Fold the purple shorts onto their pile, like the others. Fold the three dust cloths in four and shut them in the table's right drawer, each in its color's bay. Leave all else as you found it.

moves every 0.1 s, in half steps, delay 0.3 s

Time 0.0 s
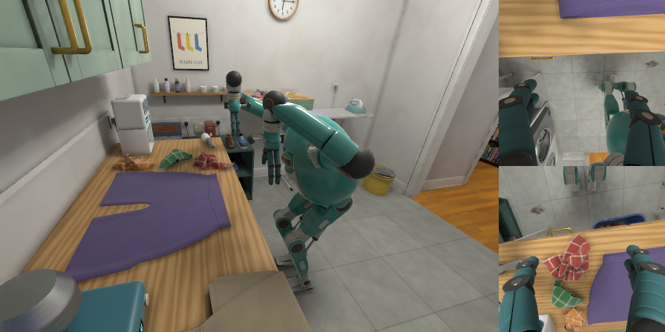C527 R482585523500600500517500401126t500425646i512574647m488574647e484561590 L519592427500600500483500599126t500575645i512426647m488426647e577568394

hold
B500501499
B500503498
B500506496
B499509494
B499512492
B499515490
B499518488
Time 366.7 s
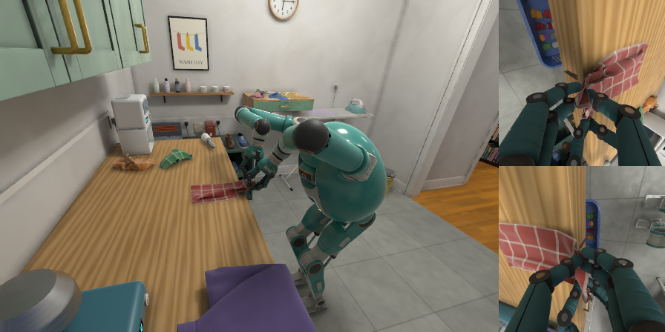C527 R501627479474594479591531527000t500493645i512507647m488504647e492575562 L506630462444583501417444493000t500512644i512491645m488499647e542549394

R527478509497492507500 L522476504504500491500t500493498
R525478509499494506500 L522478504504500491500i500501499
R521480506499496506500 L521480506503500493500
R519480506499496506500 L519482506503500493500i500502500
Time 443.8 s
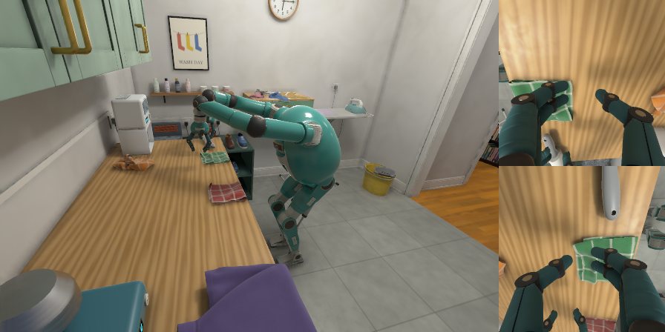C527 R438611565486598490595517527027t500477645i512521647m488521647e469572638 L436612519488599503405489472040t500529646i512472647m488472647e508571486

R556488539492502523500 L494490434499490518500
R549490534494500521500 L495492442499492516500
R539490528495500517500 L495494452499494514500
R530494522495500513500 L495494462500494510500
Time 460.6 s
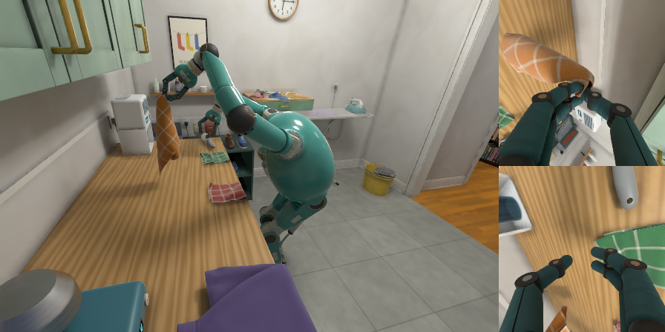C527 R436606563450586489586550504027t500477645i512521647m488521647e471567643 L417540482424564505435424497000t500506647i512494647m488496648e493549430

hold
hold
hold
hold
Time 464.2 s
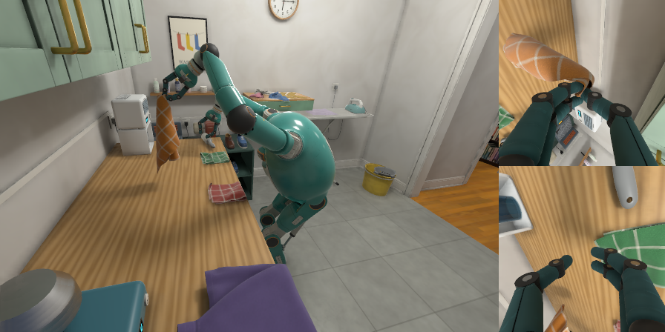C527 R436606562450586489586550504027t500477645i512521647m488521647e471567642 L417540482424564505436424497000t500506647i512494647m488496648e493549430

hold
hold
hold
hold
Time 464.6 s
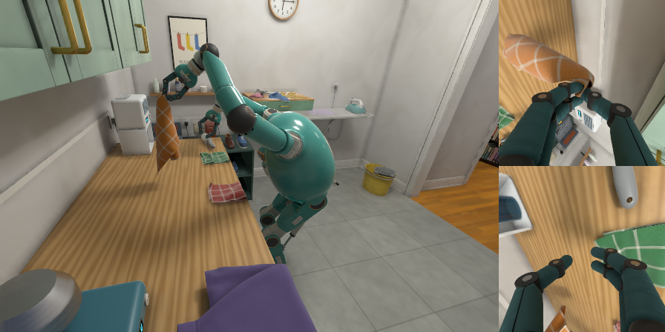C527 R436606562450586489586550504027t500477645i512521647m488521647e471567642 L417540482424564505436424497000t500506647i512494647m488496648e493549430

hold
hold
hold
hold
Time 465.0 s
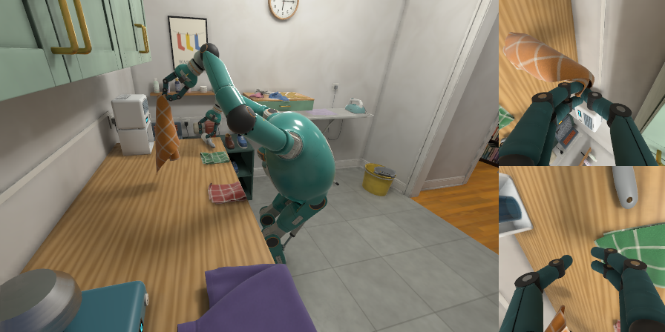C527 R436606562450586489586550504027t500477645i512521647m488521647e471567642 L417540482424564505436424497000t500506647i512494647m488496648e493549430

hold
hold
hold
hold
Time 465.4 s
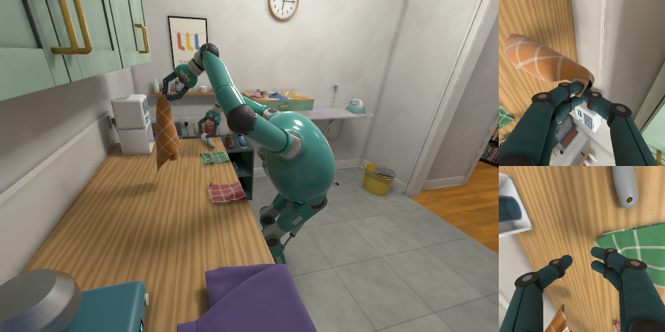C527 R436606562450586489586550504027t500477645i512521647m488521647e471567642 L417540482424564505436424497000t500506647i512494647m488496648e493549430

hold
hold
hold
hold
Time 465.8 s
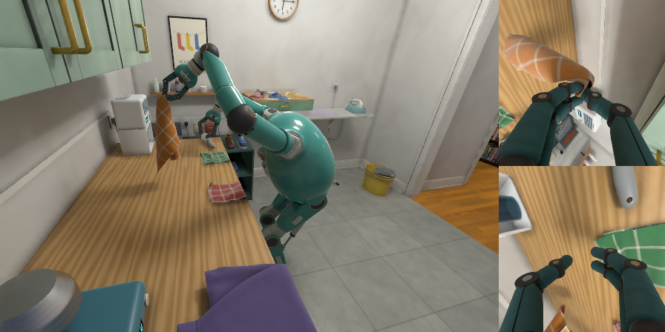C527 R436606562450586489586550504027t500477645i512521647m488521647e471567642 L417540482424564505436424497000t500506647i512494647m488496648e493549430

hold
hold
hold
hold
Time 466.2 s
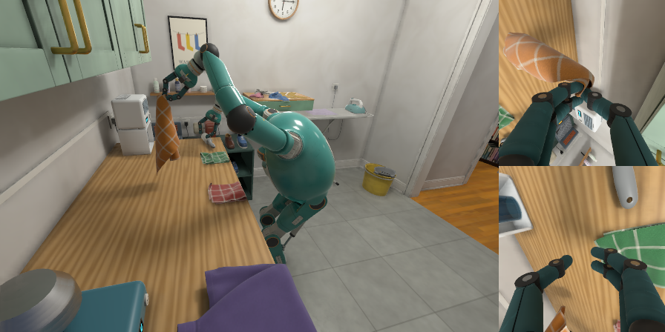C527 R436606562450586489586550504027t500477645i512521647m488521647e471567642 L417540482424564505436424497000t500506647i512494647m488496648e493549430

hold
hold
hold
hold
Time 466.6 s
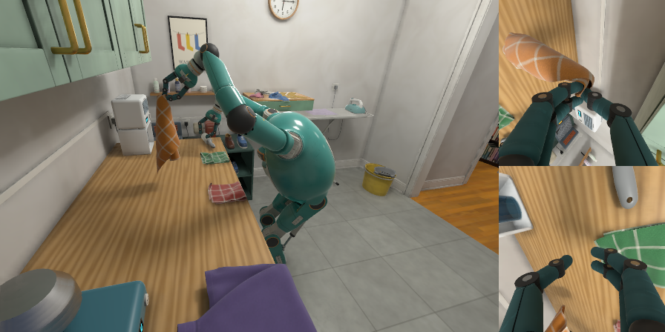C527 R436606562450586489586550504027t500477645i512521647m488521647e471567642 L417540482424564505436424497000t500506647i512494647m488496648e493549430

hold
hold
hold
hold
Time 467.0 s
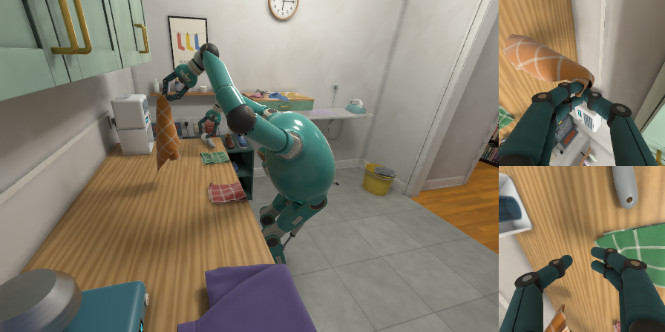C527 R436606562450586489586550504027t500477645i512521647m488521647e471567642 L417540482424564505436424497000t500506647i512494647m488496648e493549430

hold
hold
hold
hold
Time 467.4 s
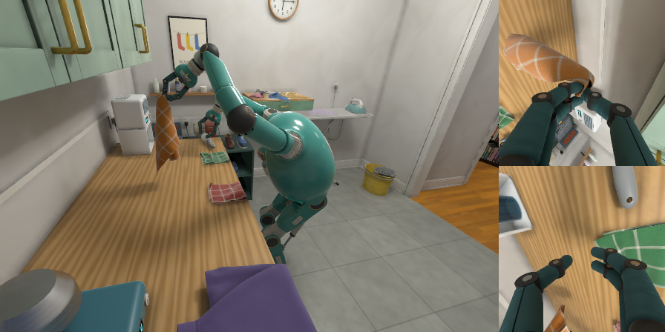C527 R436606562450586489586550504027t500477645i512521647m488521647e471567642 L417540482424564505436424497000t500506647i512494647m488496648e493549430

hold
R495496493501492506500t500501500i500499500m500499500
R492492486502484513500t500506499i500495499m500495499
R491492484501482515500t500502500i500498500m500498500
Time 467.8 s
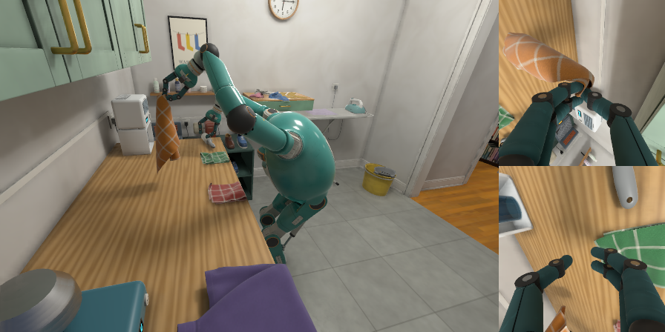C527 R436606562450586489586550504027t500477645i512521647m488521647e471567642 L417540482424564505436424497000t500506647i512494647m488496648e493549430

R491492482501482515500t500507498i500494498m500494498
R489492482503480517500t500499500i500501500m500501500
R489492482503480517500t500498501
R489490482503480517500
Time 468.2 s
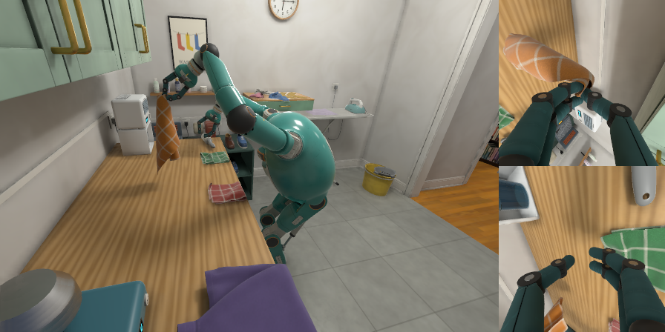C527 R434604559445582484581558514021t500481645i512518646m488518646e471568643 L417540482424564505436424497000t500506647i512494647m488496648e493549430

R490490480503478517500i500501501
R490492478503478519500
R488492477503476519500
R488492477503476519500
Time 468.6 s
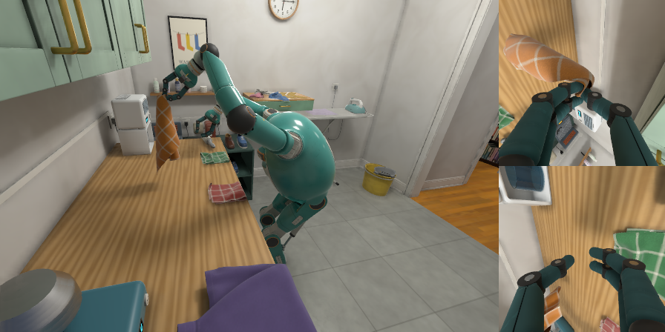C527 R432602555437574477569567527022t500480645i512519646m488519646e470569643 L417540482424564505436424497000t500506647i512494647m488496648e493549430

R488492479500476520500
R488492477502476521500
R488492475502474521500
R490494476502474521500
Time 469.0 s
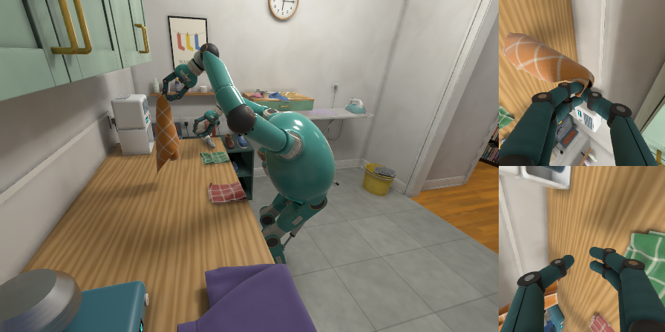C527 R429600550433566466553575539022t500480645i512519647m488519646e470570643 L417540482424564505436424497000t500506647i512494647m488496648e493549430

R490494476502474521500
R488494475504474521500
R488494475504472521500
R489496473502472523500
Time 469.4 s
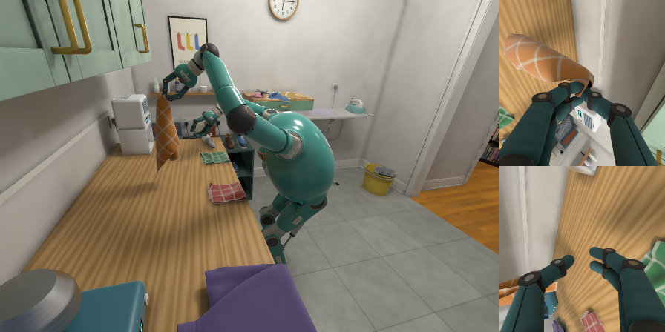C527 R427598544431556454532581549022t500480645i512519647m488519646e471573645 L417540482424564505436424497000t500506647i512494647m488496648e493549430

R489496473502472523500
R489496473502472523500
R489496473502472523500
R489498471502472523500
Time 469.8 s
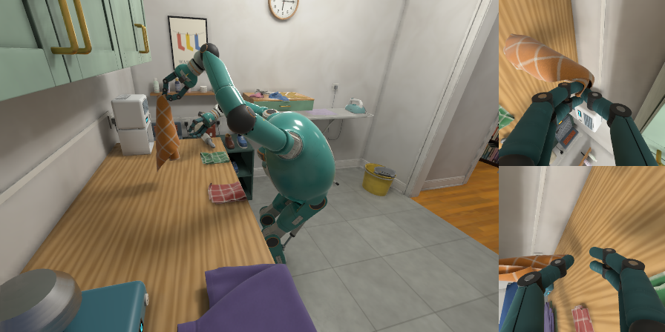C527 R424597538433546441507583556022t500480645i512519647m488519646e471576646 L417540482424564505436424497000t500506647i512494647m488496648e493549430

R491500472504472521500
R491500472504474521500
R491500472502472523500e497490493
R491502472502472523500e498478491
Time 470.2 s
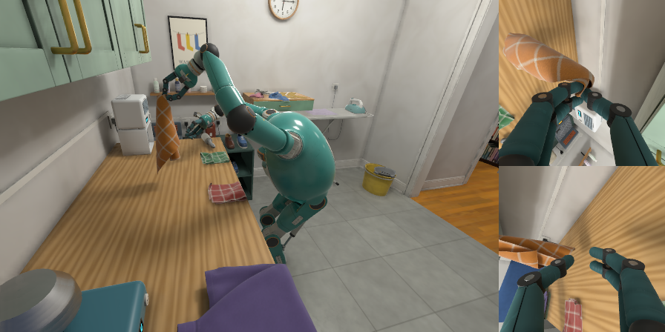C527 R422596531441536427478580556022t500480645i512519647m488519646e470579647 L417540482424564505436424497000t500506647i512494647m488496648e493549430

R491500474502474523500e496474489
R491502472504472521500e496468481 Le502500498
R491502472504472521500e493464474
R491502472502474521500e493464474
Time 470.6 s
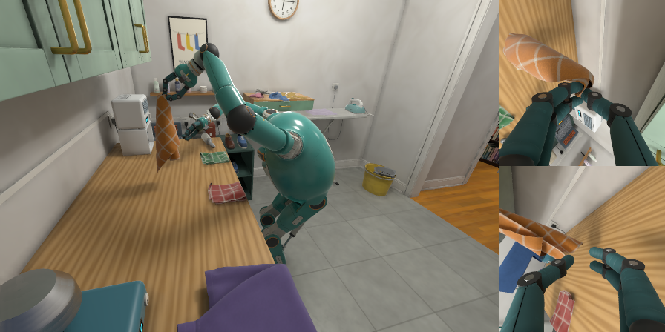C527 R420596524452528417453572551022t500480645i512519647m488519646e470576644 L417539482424564505436424497000t500506647i512494647m488496648e494549430

R493498472502474521500
R493500472502474521500
R493502470504474521500
R493502470504476519500e484492464
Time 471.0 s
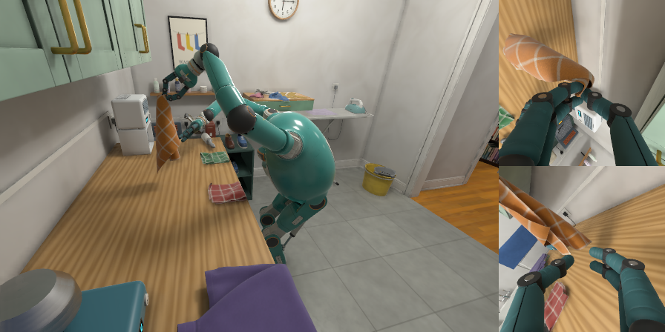C527 R418596518466523409433562540022t500480645i512519647m488519646e468568638 L417539482423564505436424497000t500506647i512494647m488496648e494548430

R493502472503476519500
R495504475503476519500
R495502475503478519500e483514470
R495502475503478519500e481522470
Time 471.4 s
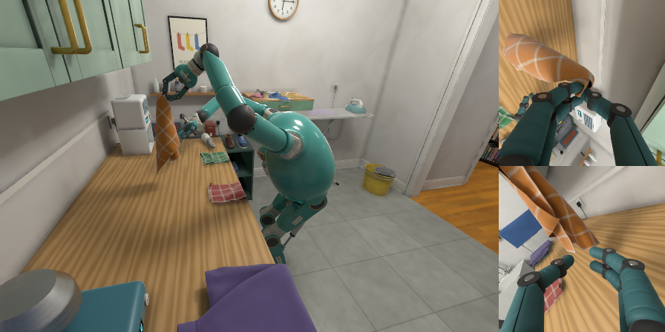C527 R417596512479522405419551529022t500480645i512519647m488519646e465566632 L417540482424564505435424497000t500506647i512494647m488496648e494549430

R495504475503478517500e483522470
R497502475501480516500e485520471
R497504475501480516500e484524468
R496502477503480517500e484522466
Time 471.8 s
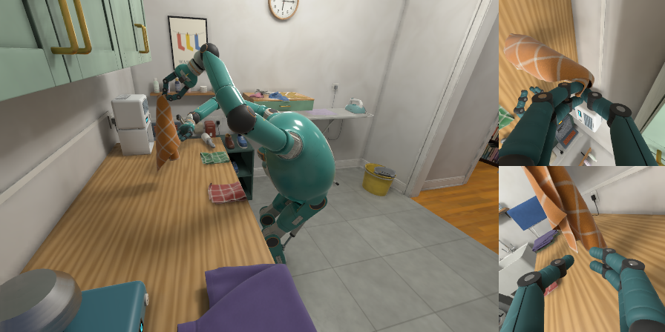C527 R416597506493522403409538515022t500480645i512519647m488519646e461569625 L417539482424564505436424497000t500506647i512494647m488496648e494549430

R496504477503482515500e486524467 Le496504501
R498502477501482515500e488522465
R497502481501484515500e490520468
R500504490500490508500e494514480
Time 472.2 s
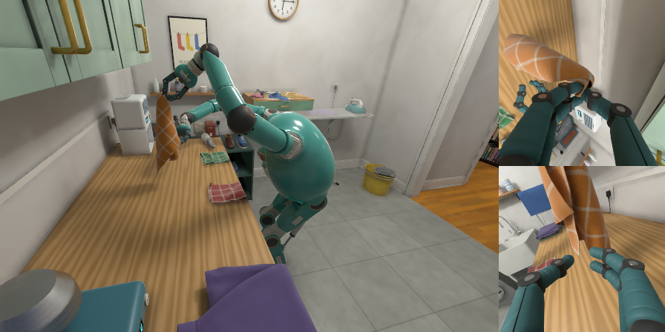C527 R416598501506524403403526501022t500480645i512519647m488519646e458574618 L417540482424564505435424497000t500506647i512494647m488496648e493549430

Re497506493
R500500500
hold
hold
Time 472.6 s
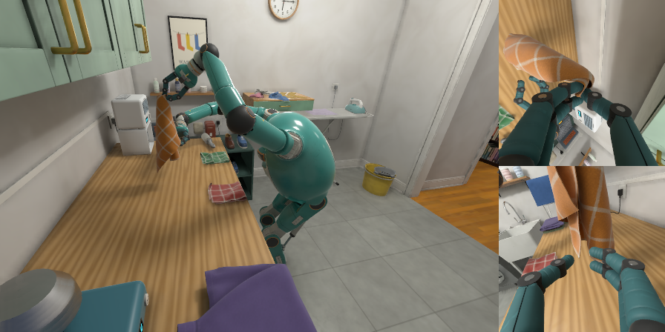C527 R416598498513525404402518491022t500480645i512519647m488519646e456578611 L417540482424564505435424497000t500506647i512494647m488496648e493549430

hold
R500498500
hold
hold
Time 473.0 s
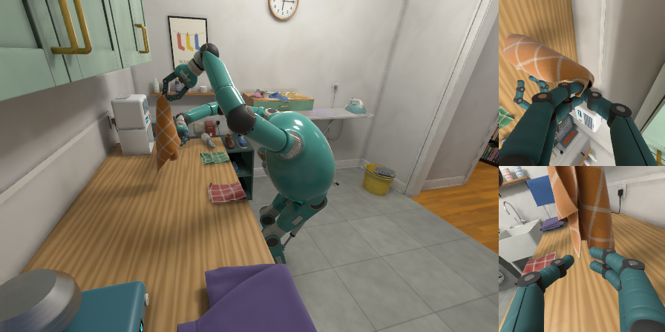C527 R416599498513525404402518491022t500480645i512519647m488519646e456578611 L417540482424564505436424497000t500506647i512494647m488496648e493549430

hold
R500500500505506474500e500508502
R500500500508514445500
R500500500511520423500
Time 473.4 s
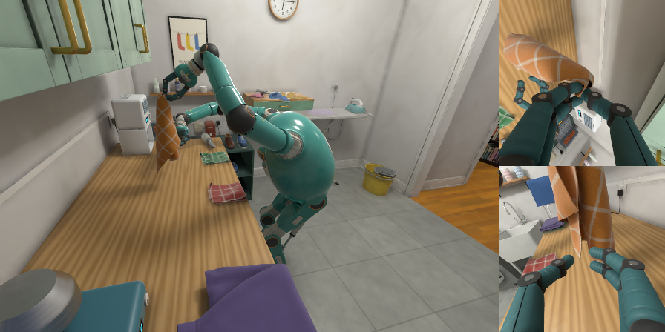C527 R416598498513525404402518491022t500480645i512519647m488519646e456578611 L417540482424564505436424497000t500506647i512494647m488496648e493549430

R500496500512526407500e503470494
R500500500513528399500
R500500500515526399500
R500500500515526399500e507468485
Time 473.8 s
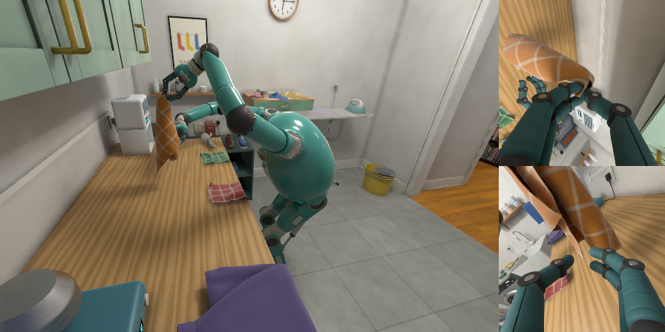C527 R416598498513525404420560505022t500480645i512519647m488519646e456578611 L417539482424564505436424497000t500506647i512494647m488496648e493549430

R500502500514528397500
R500500500514528397500
R500502498515526397500e505474483
R500498498515526397500
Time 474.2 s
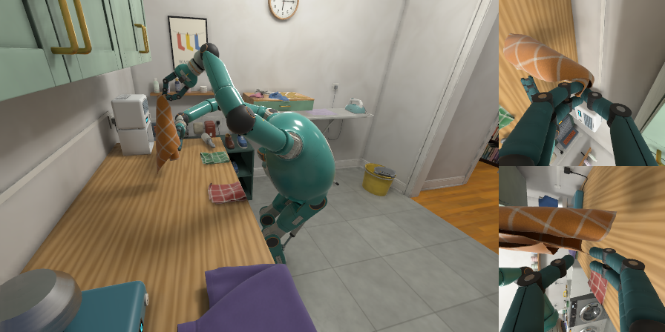C527 R416598498513525404498597525022t500480645i512519647m488519646e457569609 L417539482423564505436423497000t500506647i512494647m488496648e493549430

R500500500514526397500e507474483
R500500500514528397500
R500498500515526401500
R500500500513524409500e508476481
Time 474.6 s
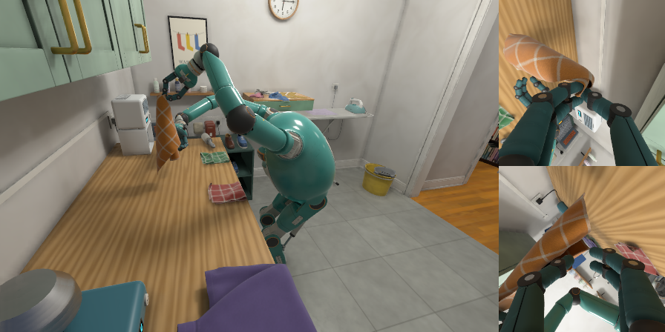C527 R416598497513525404564572528022t500480645i512519647m488519646e458565606 L417540482424564505436424497000t500506647i512494647m488496648e493549430

R500502500511520423500
R500500500509516441500
R500500500506510458500
R503500494502506478500
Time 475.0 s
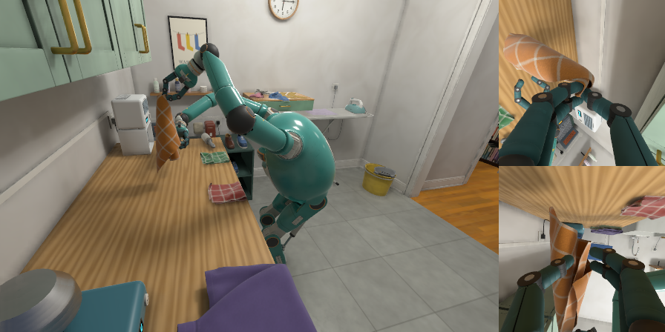C527 R416599498513525404598508515022t500480645i512519647m488519646e460560603 L417540482424564505436424497000t500506647i512494647m488496648e493549430

R504502489
R505504483
R506506479
R506504477
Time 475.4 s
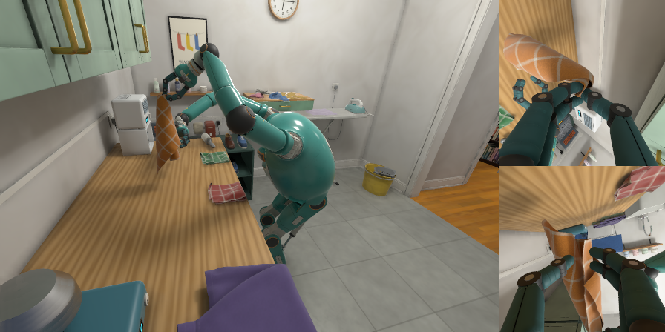C527 R416599497513525404598481508022t500480645i512519647m488519646e460558601 L417540482424564505436424497000t500506647i512494647m488496648e493549430

R507504475
R509504475
R511502476
R510502478
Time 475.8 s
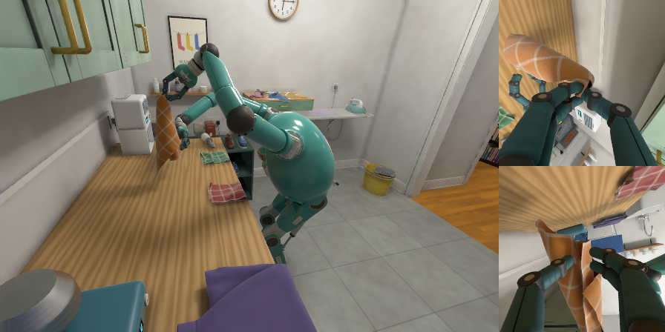C527 R418600491513525404598482508022t500480645i512519647m488519646e460560597 L417540482424564505436424497000t500506647i512494647m488496648e493549430

R510502480
R507502483e503494484
R507500487e503494486
R503500493
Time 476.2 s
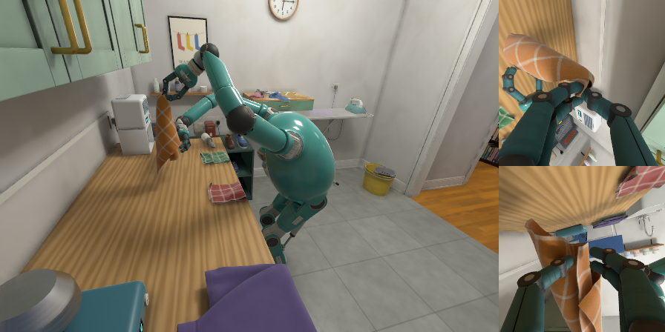C527 R420600487513525404598482508022t500480645i512519647m488519646e459560595 L417540482424564505436424497000t500506647i512494647m488496648e493549430

hold
hold
hold
hold
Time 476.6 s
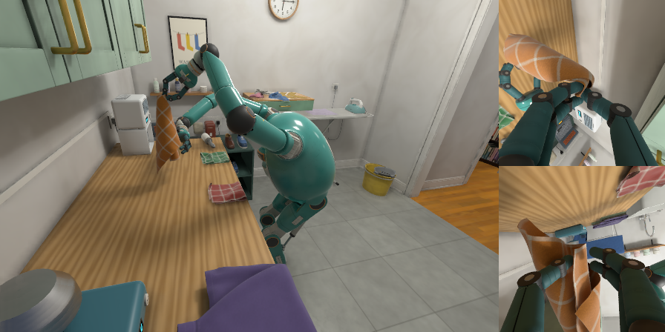C527 R421600485513525404598482508022t500480645i512519647m488519646e460559593 L417540482424564505436424497000t500506647i512494647m488496648e493549430

hold
Rt500505500i500495500m500496500
hold
Rt500505500i500494500m500496500
Rt500505500i500494500m500496500
Rt500505500i500494500m500496500
Rt500505500i500494500m500496500
Rt500505500i500494500m500496500
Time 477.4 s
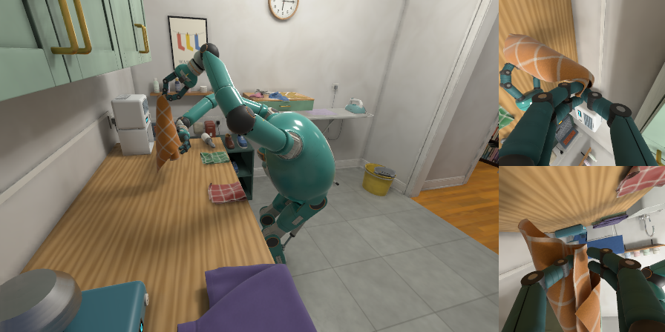C527 R421600485513525404598482508014t500484645i512514647m488516646e460559593 L417540482424564505436424497000t500506647i512494647m488496648e493549430

Rt500505500i500494499m500496500
Rt500505500i500494499m500496500
Rt500505500i500494500m500496500
Rt500506500m500495500
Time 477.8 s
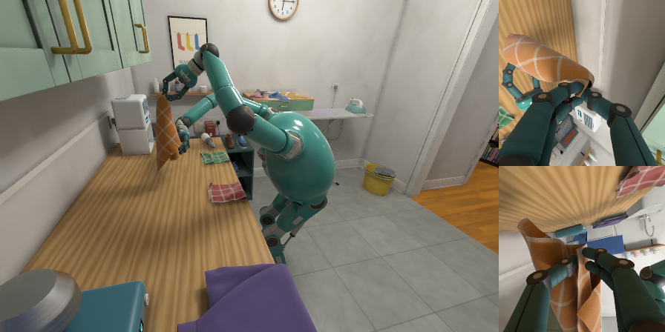C527 R421600485513525404598482508002t500490646i512508647m488511646e460559593 L417540482424564505436424497000t500506647i512494647m488496648e493549430

Rt500502499m500494500
Ri500495498m500494499
Rm500492499
Rt500509497i500492497m500495498
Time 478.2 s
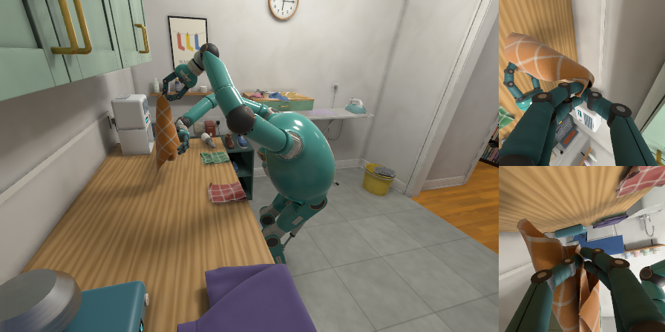C527 R421600485513525404598482508000t500493647i512505649m488509647e460559593 L417540482424564505436424497000t500506647i512494647m488496648e493549430

Rt500517493i500487494m500491495
Rt500523488i500483491m500486492
Rt500523487i500482490m500485491
Rm500485492
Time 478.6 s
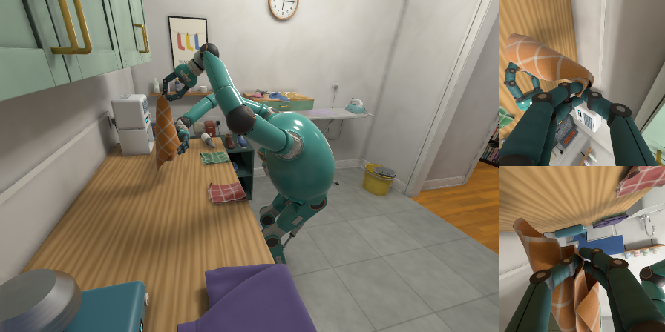C527 R421600485513525404598482508000t500492647i512504648m488505648e460559593 L417540482424564505436424497000t500506647i512494647m488496648e493549430

Rt500521488
hold
hold
hold
